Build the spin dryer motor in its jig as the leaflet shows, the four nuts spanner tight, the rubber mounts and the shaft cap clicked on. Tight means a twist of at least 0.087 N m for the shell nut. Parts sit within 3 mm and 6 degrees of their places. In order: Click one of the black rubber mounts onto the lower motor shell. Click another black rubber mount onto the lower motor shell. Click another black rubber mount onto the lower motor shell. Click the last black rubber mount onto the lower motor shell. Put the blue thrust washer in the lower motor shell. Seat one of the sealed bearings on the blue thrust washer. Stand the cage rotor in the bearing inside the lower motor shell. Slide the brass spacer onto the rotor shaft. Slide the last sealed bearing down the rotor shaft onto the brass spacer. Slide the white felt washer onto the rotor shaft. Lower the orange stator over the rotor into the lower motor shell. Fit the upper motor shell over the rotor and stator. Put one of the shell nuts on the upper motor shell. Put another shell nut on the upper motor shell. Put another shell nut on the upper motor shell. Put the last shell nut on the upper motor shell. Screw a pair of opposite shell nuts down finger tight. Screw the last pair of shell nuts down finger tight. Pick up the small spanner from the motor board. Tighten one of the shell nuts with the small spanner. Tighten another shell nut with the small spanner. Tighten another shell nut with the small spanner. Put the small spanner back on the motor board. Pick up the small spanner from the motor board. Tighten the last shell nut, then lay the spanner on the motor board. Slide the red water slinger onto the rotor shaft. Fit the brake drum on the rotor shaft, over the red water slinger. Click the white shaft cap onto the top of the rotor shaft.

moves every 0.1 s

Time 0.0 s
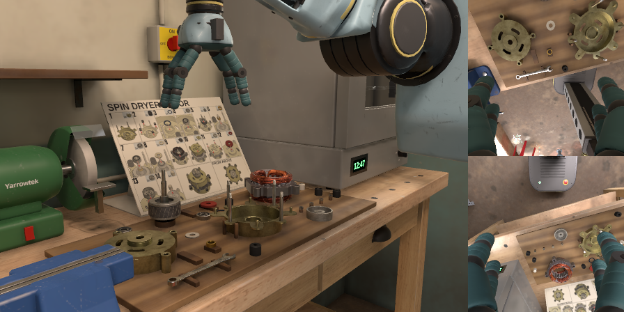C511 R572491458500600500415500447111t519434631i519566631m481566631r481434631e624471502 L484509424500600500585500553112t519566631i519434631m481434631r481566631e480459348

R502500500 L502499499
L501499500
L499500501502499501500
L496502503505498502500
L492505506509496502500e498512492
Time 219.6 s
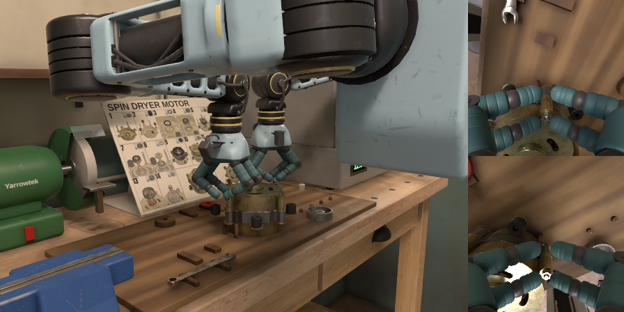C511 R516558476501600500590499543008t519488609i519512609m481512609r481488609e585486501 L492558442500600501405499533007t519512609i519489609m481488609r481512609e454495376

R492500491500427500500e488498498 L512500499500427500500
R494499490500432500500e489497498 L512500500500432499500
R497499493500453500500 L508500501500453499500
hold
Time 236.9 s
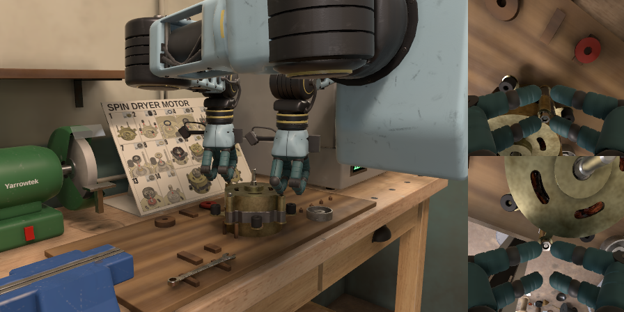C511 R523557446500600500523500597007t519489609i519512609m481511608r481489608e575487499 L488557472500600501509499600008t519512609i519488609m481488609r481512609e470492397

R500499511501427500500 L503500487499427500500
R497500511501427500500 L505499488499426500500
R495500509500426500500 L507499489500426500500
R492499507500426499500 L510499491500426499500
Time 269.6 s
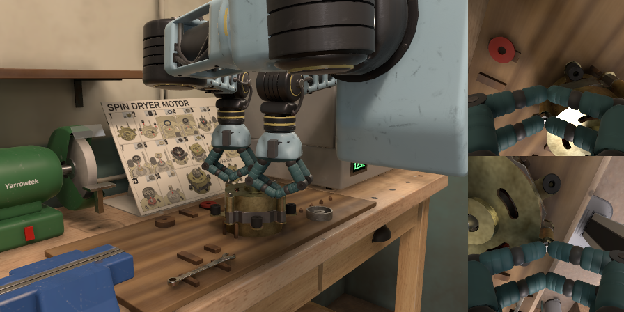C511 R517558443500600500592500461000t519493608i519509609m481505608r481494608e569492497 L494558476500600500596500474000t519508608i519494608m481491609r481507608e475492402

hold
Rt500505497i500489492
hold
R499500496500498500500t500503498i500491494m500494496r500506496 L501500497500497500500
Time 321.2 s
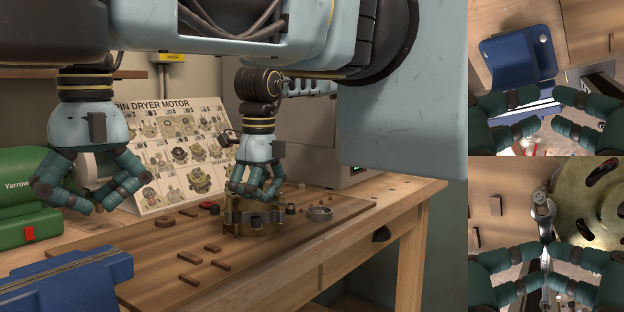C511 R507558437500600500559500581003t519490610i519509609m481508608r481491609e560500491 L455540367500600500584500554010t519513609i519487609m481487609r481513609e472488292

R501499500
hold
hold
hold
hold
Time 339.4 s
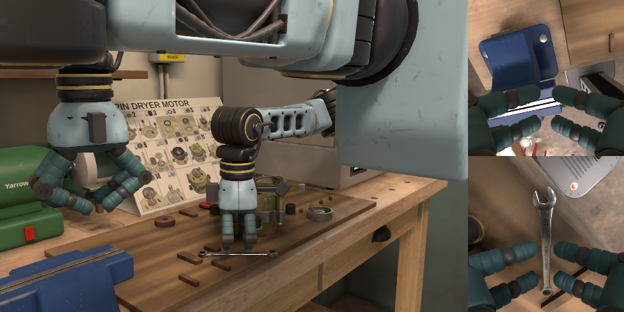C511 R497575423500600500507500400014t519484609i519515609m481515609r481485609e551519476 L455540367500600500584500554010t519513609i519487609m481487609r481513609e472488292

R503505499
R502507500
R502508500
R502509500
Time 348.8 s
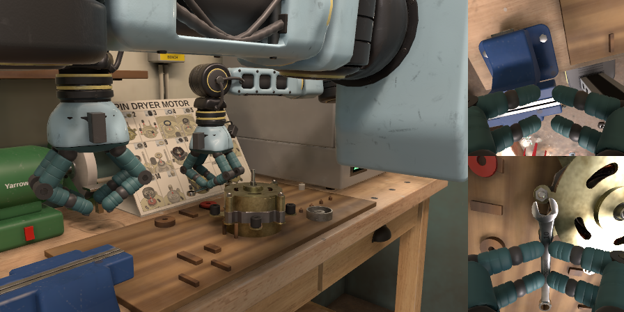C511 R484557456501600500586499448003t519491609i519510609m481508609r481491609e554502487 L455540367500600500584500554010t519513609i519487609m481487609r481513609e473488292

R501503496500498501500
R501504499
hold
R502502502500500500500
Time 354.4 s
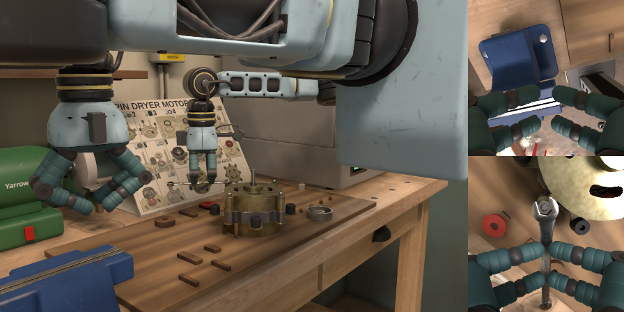C511 R478558469500600500510500400003t519491608i519510609m481508609r481491609e553503486 L455540367500600500584500554010t519513609i519487609m481487609r481513609e473488292

R501499503500506501500
R502499503500506501500
R502500503500506500500
R502500503500506500500
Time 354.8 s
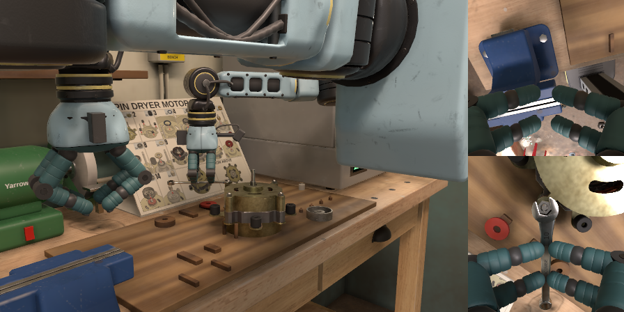C511 R478558470500600500503500400003t519491608i519510609m481508609r481491609e554503486 L455540367500600500584500554010t519513609i519487609m481487609r481513609e473488292

R502500503500506500500
R502499503500506500500
R502499503500506500500
R502499503500506500500
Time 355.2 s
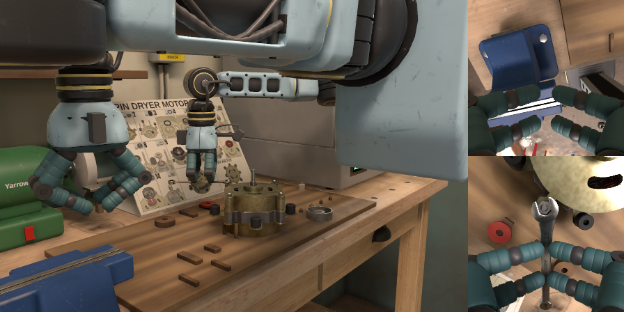C511 R478558471500600500495500400003t519491608i519510609m481508609r481491609e554503486 L455540367500600500584500554010t519513609i519487609m481487609r481513609e473488292

R502499503500506501500
R502499503500506501500
R502499503500506500500
R502500503500506500500
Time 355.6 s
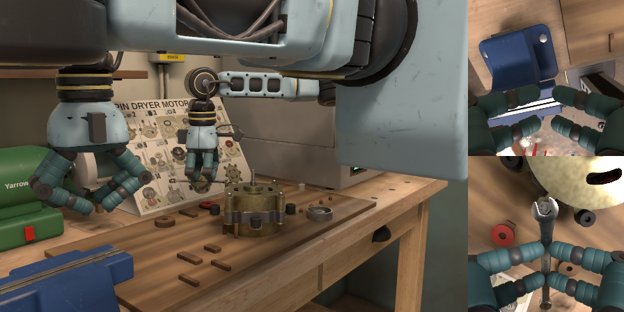C511 R478558472500600500488500401003t519491608i519510609m481508609r481491609e554503486 L455540367500600500584500554010t519513609i519487609m481487609r481513609e473488292

R502500503500506500500
R502499503500506500500
R502499503500506500500
R502499503500506500500
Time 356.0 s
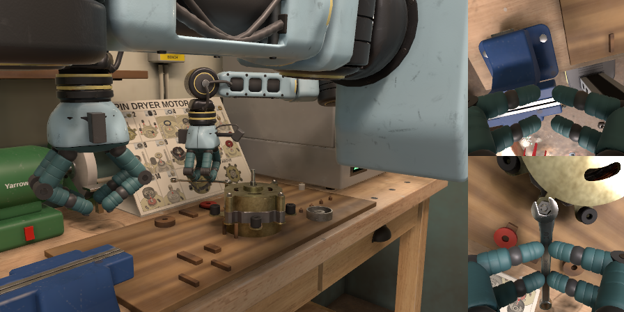C511 R479558473500600500481500402003t519491608i519510609m481508609r481491609e554503486 L455540367500600500584500554010t519513609i519487609m481487609r481513609e473488292

R502499503500506501500
R502499503500507501500
R502499503500507500500
R502500503500506500500
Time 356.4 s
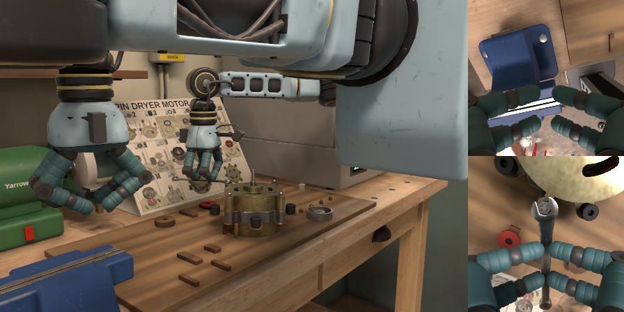C511 R479558474500600500473500404003t519491608i519510609m481508609r481491609e555504487 L455540367500600500584500554010t519513609i519487609m481487609r481513609e473488292

R502500502500506500500
R502499502500506500500
R502499503500506500500
R502499503500506500500
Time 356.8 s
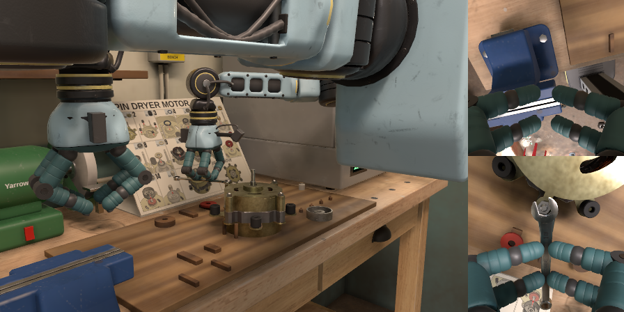C511 R479558475500600500467500406003t519491608i519510609m481508609r481491609e555504487 L455540367500600500584500554010t519513609i519487609m481487609r481513609e473488292

R503499503500506500500
R503499503500507500500
R503499503500507500500
R503499503500507500500
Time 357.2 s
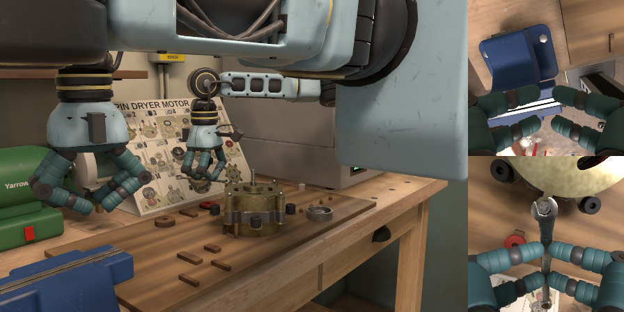C511 R479558476500600500459500409003t519491608i519510609m481508609r481491609e555504487 L455540367500600500584500554010t519513609i519487609m481487609r481513609e473488292

R503499502500506500500
R503499502500506500500
R503499502500506500500
R503499502500506500500
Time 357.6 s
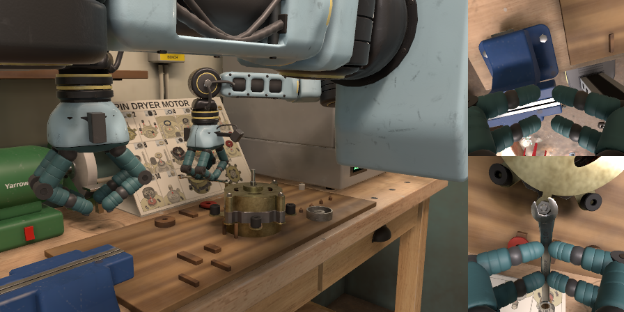C511 R480558477500600500453500412003t519491608i519510609m481508609r481491609e556504488 L455540367500600500584500554010t519513609i519487609m481487609r481513609e473488292

R503499502500506500500
R503499502500506500500
R503499502500507500500
R503499502500507500500
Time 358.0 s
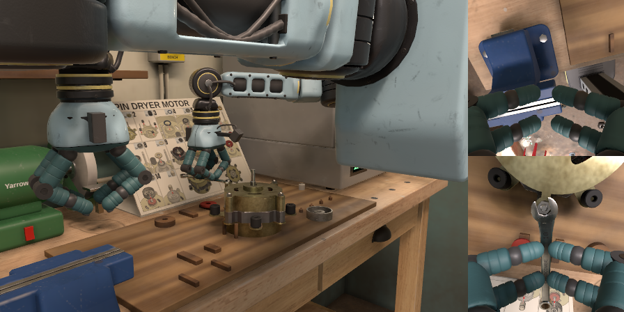C511 R480558478500600500447500415003t519491608i519510609m481508609r481491609e556504488 L455540367500600500584500554010t519513609i519487609m481487609r481513609e473488292

R503499502500506500500
R503500502500506500500
R503500502500506500500
R503499502500507500500t500506496i500490492m500491493r500508494
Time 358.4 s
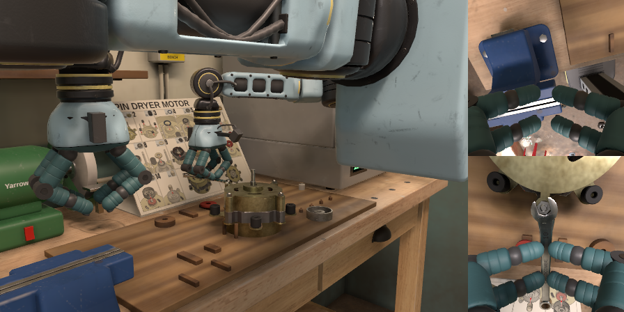C511 R481558479500600500441500419003t519491608i519510608m481508609r481491609e557504488 L455540367500600500584500554010t519513609i519487609m481487609r481513609e473488292

R503499502500507501500
R503499502500506501500
R503500502500506500500
R503500502500506500500
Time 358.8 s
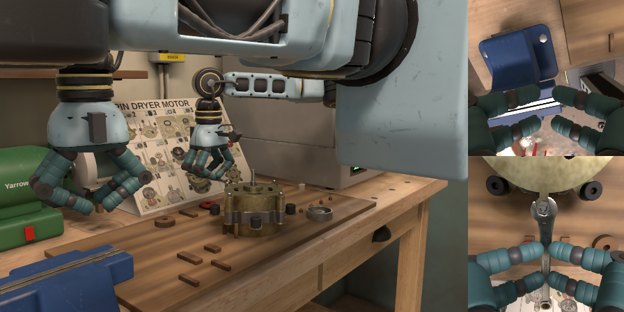C511 R481558480500600500435500424003t519490609i519510608m481508609r481491609e558504489 L455540367500600500584500554010t519513609i519487609m481487609r481513609e473488292

R503500502
hold
hold
hold
R502499501500503500500
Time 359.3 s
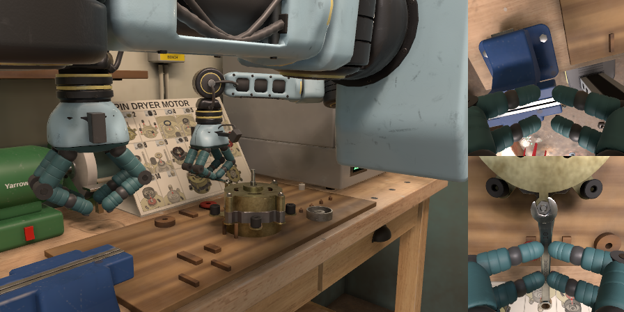C511 R482558480500600500433500426003t519490609i519510609m481508609r481491609e558505489 L455540367500600500584500554010t519513609i519487609m481487609r481513609e473488292

R503499502501505500500
R503499502501506500500
R504499502500506500500
R504500502500506500500
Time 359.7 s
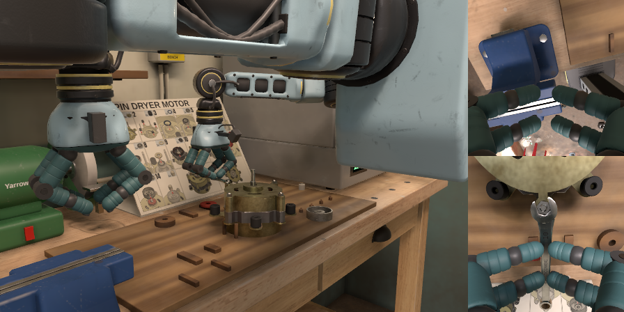C511 R482558481500600500429500430003t519490609i519510609m481508609r481491609e558505489 L455540367500600500584500554010t519513609i519487609m481487609r481513609e473488292

R504500502500506500500
R504499502500506500500
R504499502500506501500
R504499502500505501500
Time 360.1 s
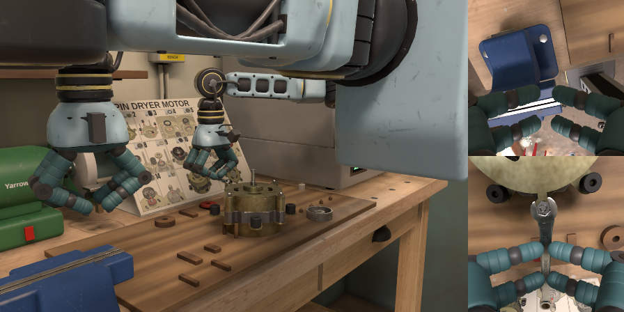C511 R483558481500600500424500435003t519490609i519510609m481508609r481491609e559505489 L455540367500600500584500554010t519513609i519487609m481487609r481513609e473488292

R503500502500504501500
R503500501500503500500
R502500501500503500500
R502500501
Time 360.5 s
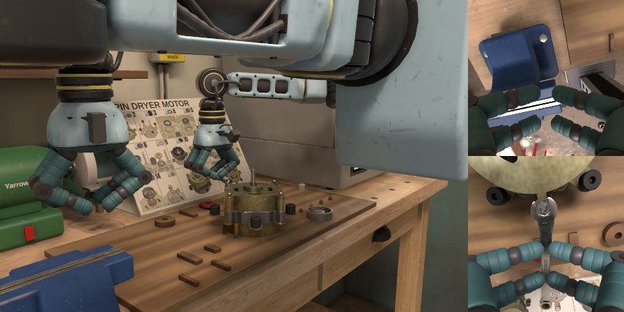C511 R483558482500600500421500438003t519490609i519510609m481508609r481491609e560505490 L455540367500600500584500554010t519513609i519487609m481487609r481513609e473488292

R502499501500502500500
R503499501500503500500
R503499502500505500500
R504499502500506501500
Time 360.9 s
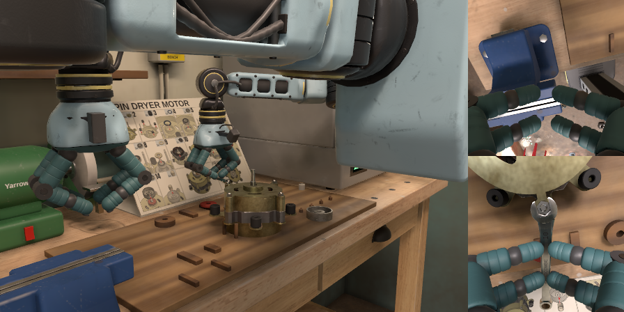C511 R484558482500600500419500441003t519490609i519510609m481508609r481491609e560505490 L455540367500600500584500554010t519513609i519487609m481487609r481513609e473488292

R504499502500507501500i500491493
R504500502500507500500
R504500502500506500500
R504500502500506500500
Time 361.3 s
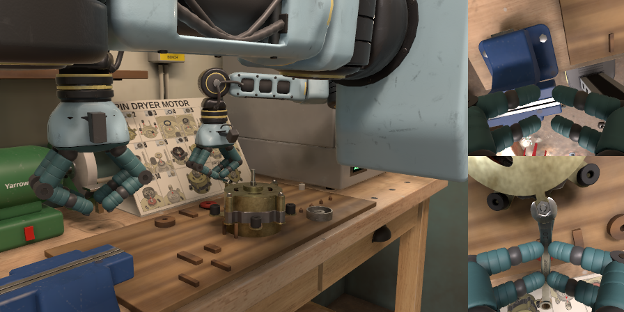C511 R485558482500600500415500447003t519490609i519510609m481508609r481491609e561505490 L455540367500600500584500554010t519513609i519487609m481487609r481513609e473488292

R504499502500506500500
hold
hold
hold
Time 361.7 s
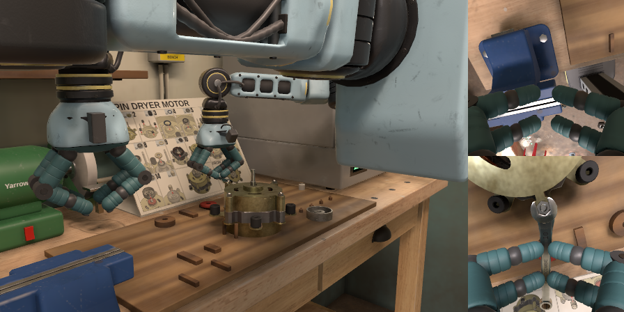C511 R485558483500600500413500451003t519490609i519510609m481508609r481491609e561505491 L455540367500600500584500554010t519513609i519487609m481487609r481513609e473488292

R503500501500503501500
R504500501500505501500
hold
R503500501500503500500
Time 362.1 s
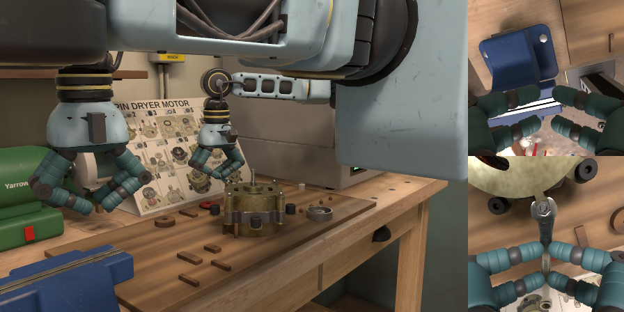C511 R486558483499600500411500455003t519490609i519510609m481508609r481491609e562506491 L455540367500600500584500554010t519513609i519487609m481487609r481513609e473488292

hold
hold
R503500501500503500500
R504500502500504500500
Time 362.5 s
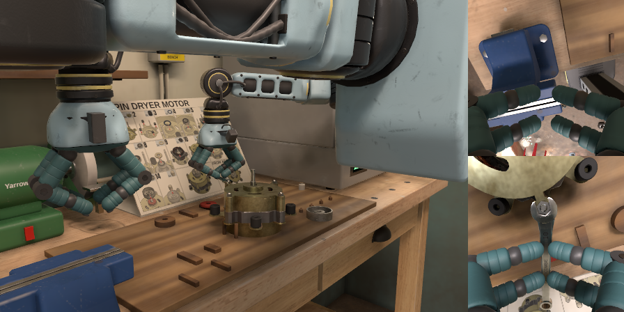C511 R486558483500600500410500456003t519490609i519510609m481508609r481491609e562506491 L455540367500600500584500554010t519513609i519487609m481487609r481513609e473488292

R504500502500504500500
hold
hold
hold
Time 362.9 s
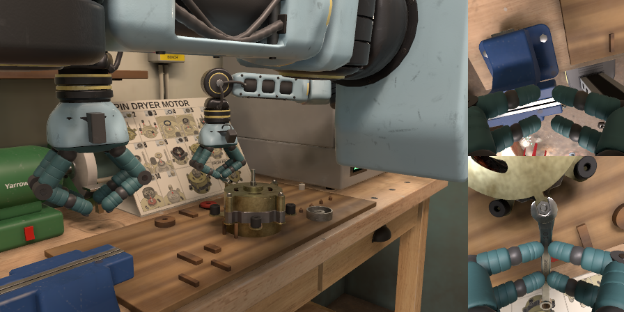C511 R486558483500600500409500459003t519491609i519510609m481508609r481491609e563506491 L455540367500600500584500554010t519513609i519487609m481487609r481513609e473488292

R503499501500502500500
R503499501500504500500
R504500501500505501500
R504500502500505501500
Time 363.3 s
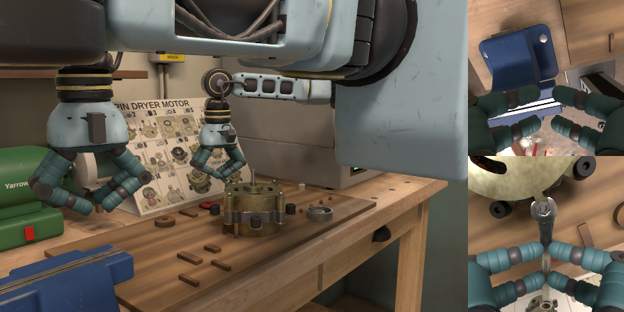C511 R487558484500600500408500462003t519491609i519510609m481508609r481491609e563506491 L455540367500600500584500554010t519513609i519487609m481487609r481513609e472488292

R504500502500505501500
R504500501500505500500
R504499501500504500500e500507498
R503499501500503500500
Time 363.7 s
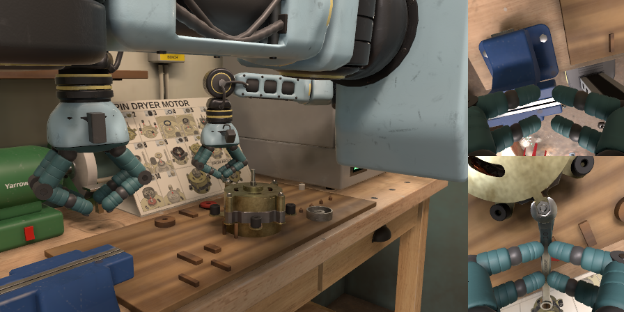C511 R487558484500600500406500467003t519490609i519510609m481509609r481491609e564507491 L455540367500600500584500554010t519513609i519487609m481487609r481513609e473488292

R503500501500503500500
R502499500500500500500e499497500
hold
hold
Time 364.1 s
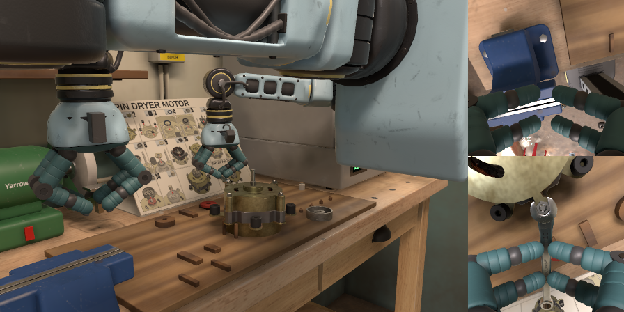C511 R487558484500600500406500467003t519491609i519510609m481509609r481491609e564507491 L455540367500600500584500554010t519513609i519487609m481487609r481513609e473488292

hold
hold
R501499500500498500500
R500499499500496500500
R499499499500494501500i500491494m500490491r500508493
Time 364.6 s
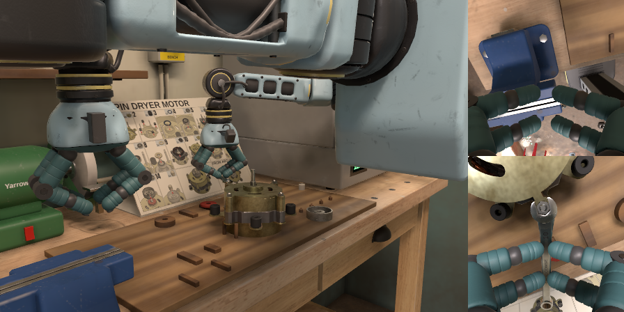C511 R487558484500600500406500465003t519491609i519510609m481509609r481491609e563507491 L455540367500600500584500554010t519513609i519487609m481487609r481513609e473488292

R499499499500495501500
hold
R501500500500498500500
hold
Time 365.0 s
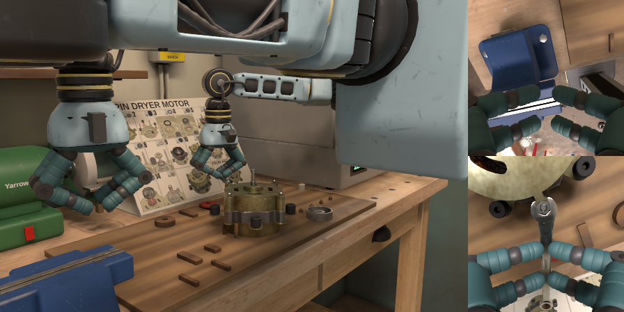C511 R486558484500600500408500461003t519491609i519510609m481509609r481491609e563507491 L455540367500600500584500554010t519513609i519487609m481487609r481513609e473488292

hold
hold
R501499500
R500499499500498500500
hold
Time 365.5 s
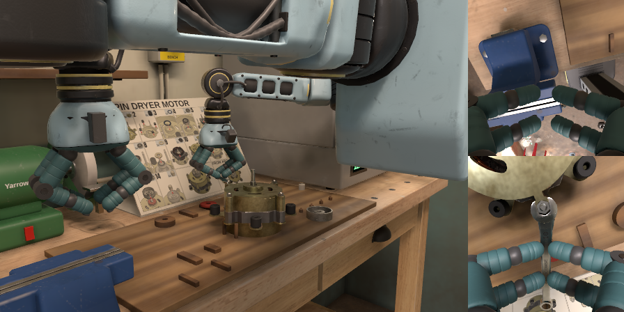C511 R486558484500600500409500459003t519491609i519510609m481509609r481491609e563507491 L455540367500600500584500554010t519513609i519487609m481487609r481513609e473488292

R500499499501498500500
R501498499
R501497499500499500500
R501495499
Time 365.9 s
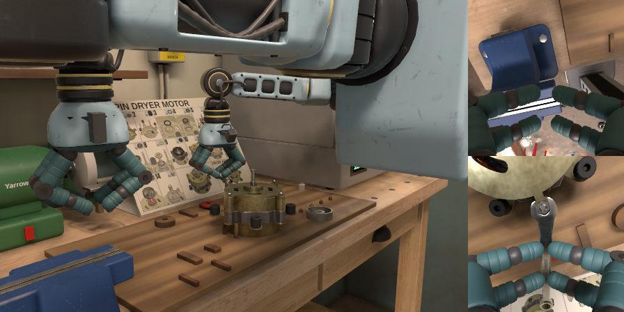C511 R486558483500600500409500458003t519490609i519510609m481509609r481491609e562506491 L455540367500600500584500554010t519513609i519487609m481487609r481513609e473488292

R501494500
R501494500
hold
hold
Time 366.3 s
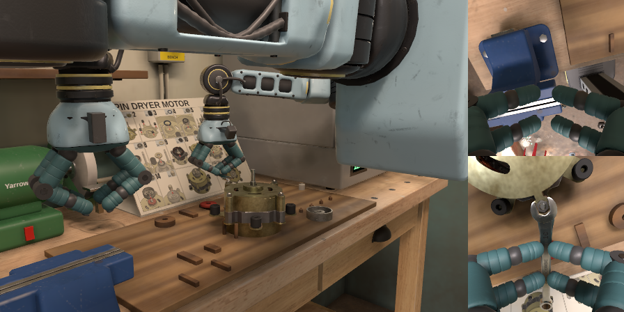C511 R486556483500600500409500458003t519491609i519510609m481509609r481491609e562506491 L455540367500600500584500554010t519513609i519487609m481487609r481513609e473488292

hold
R502498494500496501500
R502496486500490501500
R501494474500481500500
R501492464500474500500
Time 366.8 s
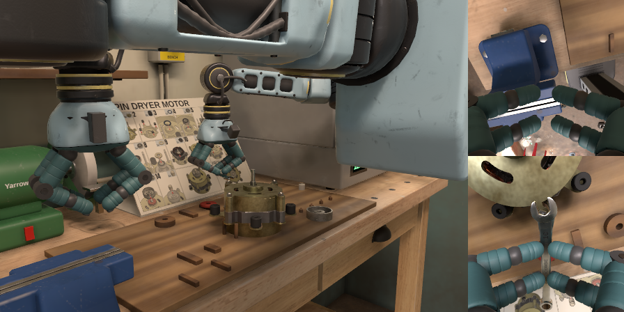C511 R486555479500600500414500449003t519491609i519510609m481509609r481491609e562506491 L455540367500600500584500554010t519513609i519487609m481487609r481513609e473488292

R500493454500467500500
R500494449500462500500
R500496445500460500500
R501499445500459500500
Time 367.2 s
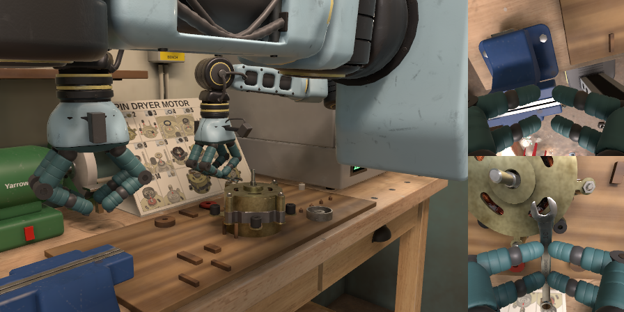C511 R485553462499600501443500418003t519491609i519510609m481509609r481491609e557505488 L455540367500600500584500554010t519513609i519487609m481487609r481513609e473488292

R501501445500460500500
R501504445500459499500
R500508444500459499500
R500514444499459500500
